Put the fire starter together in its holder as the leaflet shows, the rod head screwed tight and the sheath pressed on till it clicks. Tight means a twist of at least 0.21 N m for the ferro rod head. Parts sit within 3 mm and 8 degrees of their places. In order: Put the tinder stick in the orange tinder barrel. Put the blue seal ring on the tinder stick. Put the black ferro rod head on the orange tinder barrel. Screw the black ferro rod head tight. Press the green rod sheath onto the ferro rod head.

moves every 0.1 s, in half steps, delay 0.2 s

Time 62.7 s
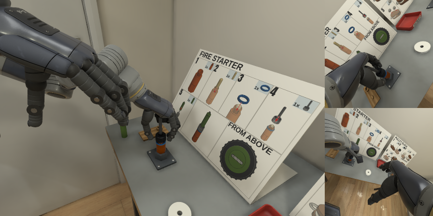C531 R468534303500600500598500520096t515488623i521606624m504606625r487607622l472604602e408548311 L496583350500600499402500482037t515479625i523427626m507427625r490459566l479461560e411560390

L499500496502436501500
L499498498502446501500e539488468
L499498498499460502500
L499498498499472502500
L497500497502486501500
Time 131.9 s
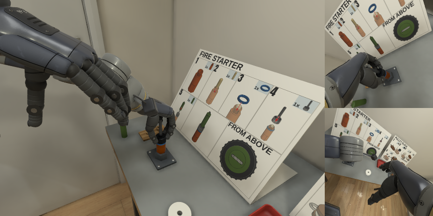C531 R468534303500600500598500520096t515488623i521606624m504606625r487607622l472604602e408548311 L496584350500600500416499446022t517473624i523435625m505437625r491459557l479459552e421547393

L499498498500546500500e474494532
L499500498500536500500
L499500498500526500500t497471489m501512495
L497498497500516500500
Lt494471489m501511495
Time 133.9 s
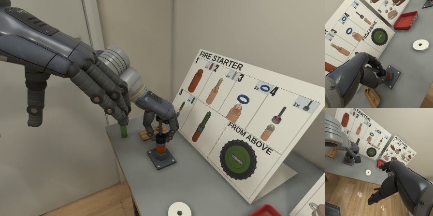C531 R468534303500600500598500520096t515488623i521606624m504606625r487607622l472604602e408548311 L496584350500600500400500503022t518473624i523435625m505437625r490457556l478458551e412546403

L497500497500516500500
L497500495500514500500t497474490i498517494
Lt508482494i497517494
Lt517485496i497517495m500511496
L488498490t515490498
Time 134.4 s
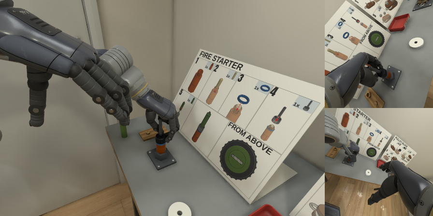C531 R469535304500600500598500520096t515488623i521606624m504606625r487607622l472604602e408548311 L497584351501600500401501515000t501451616i524437625m506443623r490457556l478458551e411544405

Li497517495m499510496
L488500490t511493498
L492502491t508502502i498510496m500503498r500501502l500501501
L497502495t504520506i499496499m501490501r500502506l501502505
L498502499t508533508i500486500m501484502l501503506
L499502502t509536508i500484500m500483502l501502506
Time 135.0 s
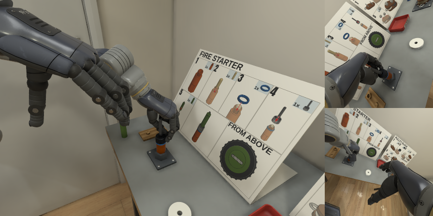C531 R469534304500600500598500520096t515488623i521606624m504606625r487607622l472604602e408548311 L498584351501600500401501516000t504448616i524439625m506443623r490458557l478459551e411544405

L499500504t512534506i500489500m500488501r500500502
L502494509t511517501r500500502l500500503
L501492511t504502500m500498500r500500502
L500490508t500495500r500500502
L498488506t498494500r500500502
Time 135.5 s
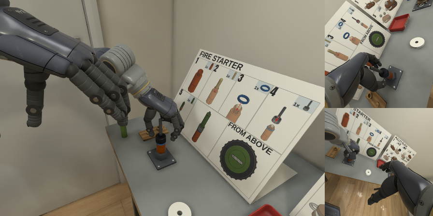C531 R468534303500600500598500520096t515488623i521606624m504606625r487607622l472604602e408548311 L498583353500600500401500516051t517489624i524423625m506424625r490459563l479461559e410543405

L495488503
L494490500
L496490499
L496492499
L496492499
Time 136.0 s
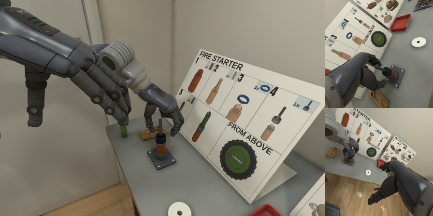C531 R468534303500600500598500520096t515488623i521606624m504606625r487607622l472604602e408548311 L497581354500600500401500516045t515483624i524423625m506424625r490459566l478461560e410543406

L497492497
L497492497
L497492497
L496492499
hold
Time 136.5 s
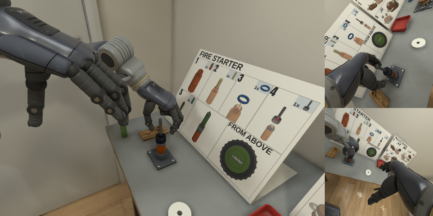C531 R468534303500600500598500520096t515488623i521606624m504606625r487607622l472604602e408548311 L497579354500600500401500516045t515483624i524423625m506424625r490459566l478461560e410542406

hold
hold
L499494502
L498490508500498500500t500492499i500504500m500504499r500500499l501500499
L495488515500494500500t500497500i500503500m500503500r500500501l501500500
L491484518500492500500t500493500i500503500m500504500r500501500
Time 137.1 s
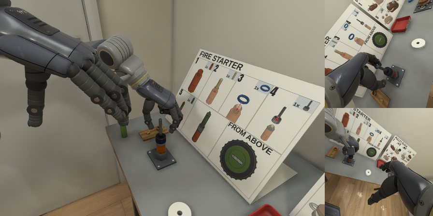C531 R468534303500600500598500520096t515488623i521606624m504606625r487607622l472604602e408548311 L497578355500600500401500516045t515483624i524423625m506424625r490459566l478461560e410541407

L481482522500492500500t501483497i499508499m500509498r500500498l500499498e485490514
L474480526500490500500t500496500i500502500m500502500r500500499l500499500
L465482527500488500500t499506501i500498501m500497501r500500501l500500501
L458482529500486500500t499511502
L452484530500484500500
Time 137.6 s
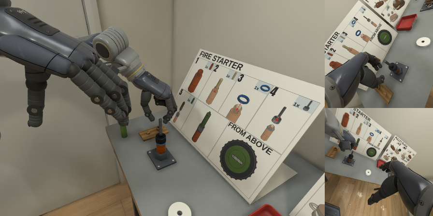C531 R468534303500600500598500520096t515488623i521606624m504606625r487607622l472604602e408548311 L492573362500600500400500507025t516470623i523430625m506431624r490460564l479460559e404540411

L446486526501484502500
L443492525501484502500e456502516
L441498524500484500500e450506512
L437504523500484500500e445514509
L437510521500484500500e444516504
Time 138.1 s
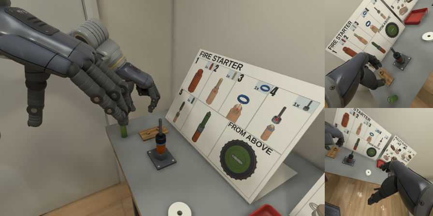C531 R468534303500600500598500520096t515488623i521606624m504606625r487607622l472604602e408548311 L478570370500600500400500492038t515479625i524427626m506427625r490460566l479461560e391542415

L447524518501484502500
L456538514501484502500
L471548508500484500500
L485550502500486500500
L492548500500488500500
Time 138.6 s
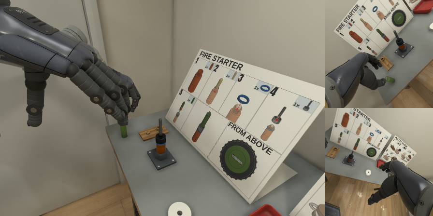C531 R468534303500600500598500520096t515488623i521606624m504606625r487607622l472604602e408548311 L464577376500600500403500476038t515479625i524427626m506427625r490460566l479461560e377550414

L496544501502488501500
L498536499502490501500
L499528498500492500500e498510493
L497520497500494500500
L499512498
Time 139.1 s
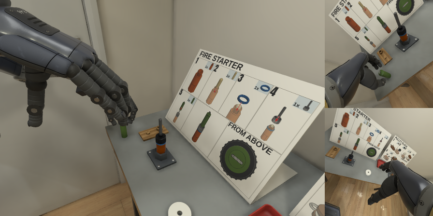C531 R468534303500600500598500520096t515488623i521606624m504606625r487607622l472604602e408548311 L463590376500600500406500466038t515479625i524427626m506427625r490460566l479461560e374556410

L499504498
L499500498
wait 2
Lt500494500i500506500m500505500
L499498498
Lt500494500i500507500m500505500
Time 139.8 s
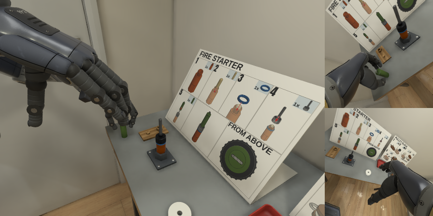C531 R468534303500600500598500520096t515488623i521606624m504606625r487607622l472604602e408548311 L463592376500600500407500464037t515479625i524427626m506427625r490460566l479461560e373556410

Lt500495500i500507500m500505500
Lt500495500i500507500m500505500
L499498498t500495500i500507500m500505500
Lt500496500i500507500m500505500
Lt500500499i500502499m500505500
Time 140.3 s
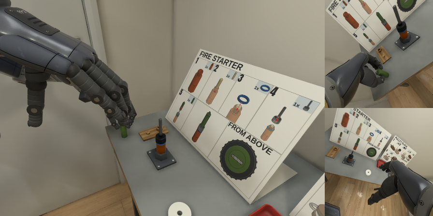C531 R468534303500600500598500520096t515488623i521606624m504606625r487607622l472604602e408548311 L463592376500600500407500464018t515470625i524438626m506436625r490460566l479461560e374556410

Lm500506500
Lt501494498i499506498m500502499
Lt501485497i499509498m500503498r500500498l500500498
Lt501481495i499510498m500504497r500500497l501500497
Lm499505497r500500497
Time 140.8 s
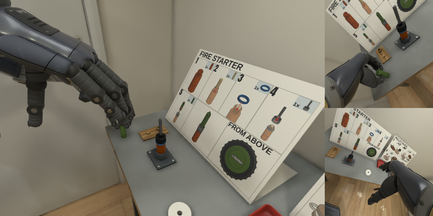C531 R468534303500600500598500520096t515488623i521606624m504606625r487607622l472604602e408548311 L463592376500600500407500464015t515471624i524441626m506441626r490460566l479461560e374556410

Lt502485496m499507497r500500497l501499497
Lr500500497
Li497510496r500500497l500500498
Lm500506497r500500497l500500498
hold
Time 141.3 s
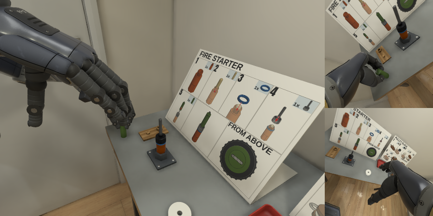C531 R468534303500600500598500520096t515488623i521606624m504606625r487607622l472604602e408548311 L463592376500600500407500464012t514468624i525442626m506440625r490460561l479460555e374556410

Lt503484495r500499497l500499498
hold
hold
L499494498m500505498r500499499l500499498
L499488498500502500500
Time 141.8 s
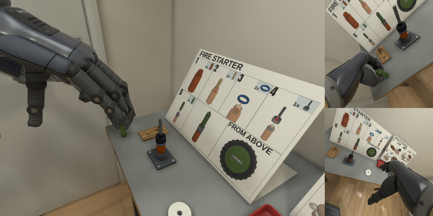C531 R468534303500600500598500520096t515488623i521606624m504606625r487607622l472604602e408548311 L463592376500600500407500464012t514468624i525442626m506441625r490459557l479459553e374556410

L499480498500506500500
L499474498500510500500t503484495r499499499
L499466498500514500500
L501460498500516500500
L501454496500518500500
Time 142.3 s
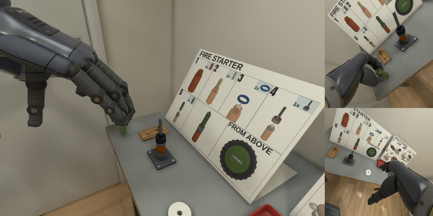C531 R468534303500600500598500520096t515488623i521606624m504606625r487607622l472604602e408548311 L463586376500600500404500471012t514468624i525442626m506440625r490458556l478459551e374553412

L501448496500518500500e508464521
L504444493500520500500
L508442488500522500500
L513440485500524500500
L518440482500526500500
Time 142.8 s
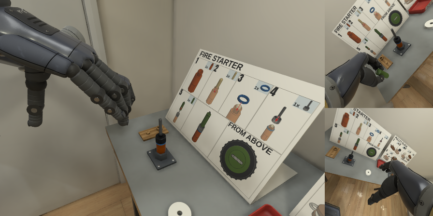C531 R468534303500600500598500520096t515488623i521606624m504606625r487607622l472604602e408548311 L464572375499600500401499489012t514468624i525442626m506440625r490458556l478459551e378544417

L525442478500526500500e540460512
L533446472500526500500e550460508
L539452466498526499500e556466500
L542460462498526499500e559470492
L545468461501526498500
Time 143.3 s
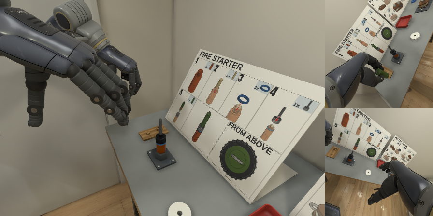C531 R468534303500600500598500520096t515488623i521606624m504606625r487607622l472604602e408548311 L472557368499600500401499514012t514468624i525442626m506440625r490458556l478459551e391534419

L547474462501524498500
L547478462500524500500t504483495i497511496r500499500
L544482463500522500500t504484495
L541490466501520498500t504482494m500506497
L539496468499520498500t503481494i498512496
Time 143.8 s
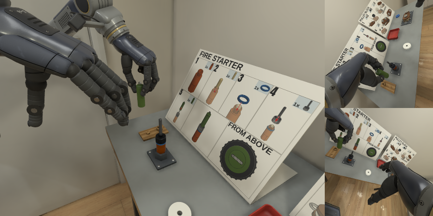C531 R468534303500600500598500520096t515488623i521606624m504606625r487607622l472604602e408548311 L486550358499600500407499537012t515468625i524442626m506441625r490457556l478459551e406528415

L534500470498518499500t503480493m500507497
L531504474500516500500t503479493i497514495
L525510478501514498500e523498484
L517514484501510498500e514502489
L507512492500506500500e506502495
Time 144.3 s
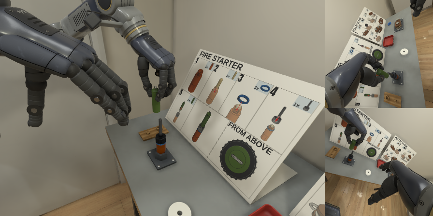C531 R468534303500600500598500520096t515488623i521606624m504606625r487607622l472604602e408548311 L495551351499600500415499552012t515468624i525441626m506441625r490457556l478459551e415527409

L499508496500504500500e503504497
hold
hold
hold
L498500499498500499500
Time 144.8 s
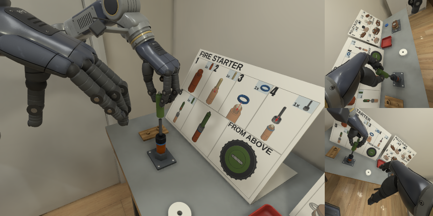C531 R468534303500600500598500520096t515488623i521606624m504606625r487607622l472604602e408548311 L496553350500600500417500555012t515468624i524441626m506441625r490457556l478459551e416528408

L498502499
L498502499496500499500
L498502499494500500500
L497502497494500500500
L497504497
L499504498498500499500
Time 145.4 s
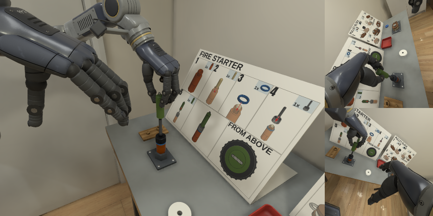C531 R468534303500600500598500520096t515488623i521606624m504606625r487607622l472604602e408548311 L496554350500600496417502555012t515468624i524441626m506441625r490457556l478459551e415530409

L499506498
L499506498
L499506498
hold
hold
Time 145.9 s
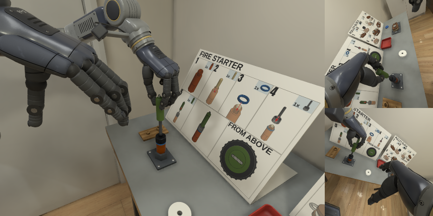C531 R468534303500600500598500520096t515488623i521606624m504606625r487607622l472604602e408548311 L496556350500600494417503555012t515468624i524441626m506441625r490457556l478459551e414532408

hold
L499502498
L498508499t502479493
L498516499
L499522498
L499526498t502482494i497513495m500505498
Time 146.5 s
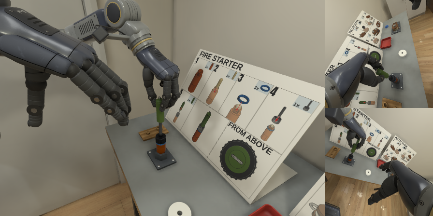C531 R468534303500600500598500520096t515488623i521606624m504606625r487607622l472604602e408548311 L496558350500600495417503555012t515468624i524441626m506441625r490457556l478459551e413533408

L499526498t502485495i497511496m500504499
L497524497
L497522497
L499518498m500505498
L499512498e500500500
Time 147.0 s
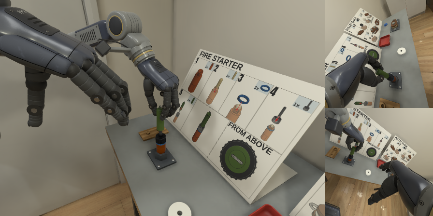C531 R468534303500600500598500520096t515488623i521606624m504606625r487607622l472604602e408548311 L496565350500600494417503555013t514468624i524441626m506440625r490457556l478459551e412537408

L499504498
Lt503483495i498512496m500506498
hold
hold
Lt502482494i498513495m499506497
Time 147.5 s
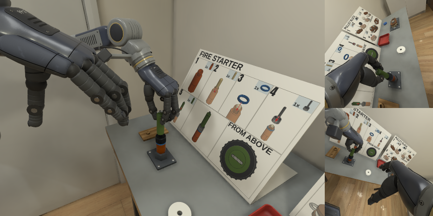C531 R468534303500600500598500520096t515488623i521606624m504606625r487607622l472604602e408548311 L496568350500600495417503555013t514468624i524441626m507440625r490457556l478459551e412537408

hold
L499500496t503481494
hold
L499502496
L499502498
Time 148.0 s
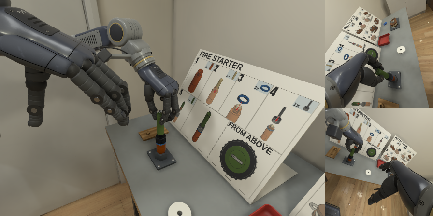C531 R468534303500600500598500520096t515488623i521606624m504606625r487607622l472604602e408548311 L496568350500600495417503555012t514468624i525442626m506440625r490457556l478459551e412538408

L499502498
L499502498
L497502497
L496502499
Lt504485495i497511496m500504498
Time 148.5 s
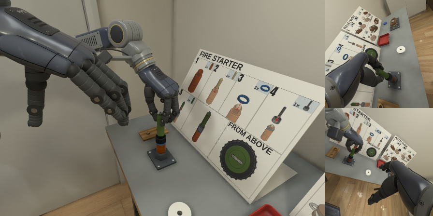C531 R468534303500600500598500520096t515488623i521606624m504606625r487607622l472604602e408548311 L496569350500600495417503555012t514468624i525442626m506440625r490457556l478459551e412538407

hold
hold
Lt504478492i496514494m500507497
L499500498t504476492i496515494m500508497
Lt504476491
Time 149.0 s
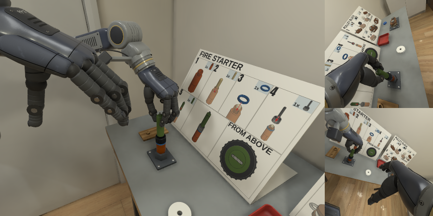C531 R468534303500600500598500520096t515488623i521606624m504606625r487607622l472604602e408548311 L496569350500600495417503555012t515468624i525442626m506440625r490457556l478459551e411538407

L499500498t504475491i497516494
L499502498m500509496
L499502498t504474490i497517493
L499502498t504475490
L499502498
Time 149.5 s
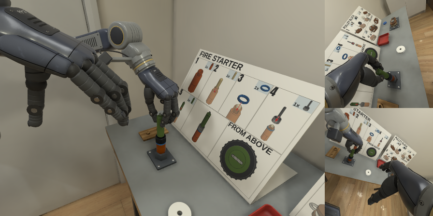C531 R468534303500600500598500520096t515488623i521606624m504606625r487607622l472604602e408548311 L496570350500600495417503555012t515468624i524441626m506441625r490457556l478459551e411539407

L499504498t504478492i496515494m499508497
L499506498t504476491i495516493m499509496
L499506498t504473489i495518492m499510495
L501506498t505470488i496519492m500511495
L501508498t506469487i496520492m500512495
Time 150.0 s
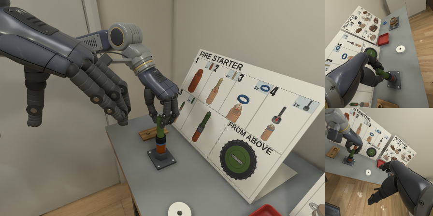C531 R468534303500600500598500520096t515488623i521606624m504606625r487607622l472604602e408548311 L496570350500600494417503555011t514468624i524442626m506441625r490457556l478459551e411539407

L499510498m500511495
hold
hold
hold
L499510502
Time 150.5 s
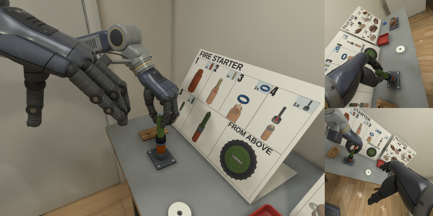C531 R468534303500600500598500520096t515488623i521606624m504606625r487607622l472604602e408548311 L496570350500600494417503555012t513468624i521441626m506441625r490457556l478459551e411539407

L501512502
L501516502
hold
L499516502
hold
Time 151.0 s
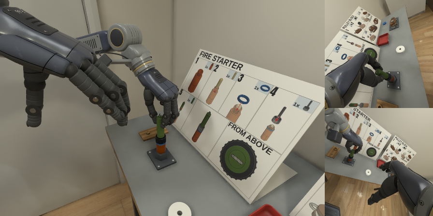C531 R468534303500600500598500520096t515488623i521606624m504606625r487607622l472604602e408548311 L496570350500600494417504556012t514468624i521441626m506441625r490457556l478459551e411540407

hold
hold
L500512500
L498508499
L498504499t504468486
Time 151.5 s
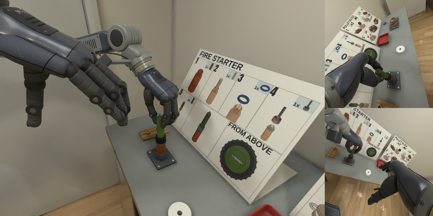C531 R468534303500600500598500520096t515488623i521606624m504606625r487607622l472604602e408548311 L496571350501600494417504556012t515468624i521441626m506441625r490457556l478459551e411540407

L500500500
L500498500
L500496500
hold
L500496500
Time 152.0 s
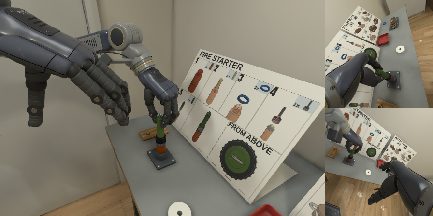C531 R468534303500600500598500520096t515488623i521606624m504606625r487607622l472604602e408548311 L496570350500600494417503555012t514468624i521441626m506441625r490457556l478459551e411539407

hold
hold
L500494500
hold
L500492500
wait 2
Lt502476491i500517493m499509496
Lt501492498i500505499m500503499
Lt500501500i499499500m500499500
Lt500502500i498497500m500498500
Lt500503500i498497500m500497500
Lt500503500i499497500m500496500
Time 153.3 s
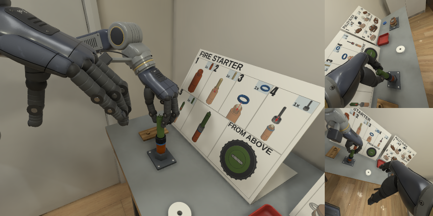C531 R468534303500600500598500520096t515488623i521606624m504606625r487607622l472604602e408548311 L496569350500600494417503555017t515471625i521438627m506439625r490457556l478459551e411539407

L499500498t500510500i500486499m500488500r500502503l500501504
Li502488499m500489500r500503504l500501503
Li503492499m500492500r500500505l501502506
Lr500500503l501500503
Lr500500502l500500503
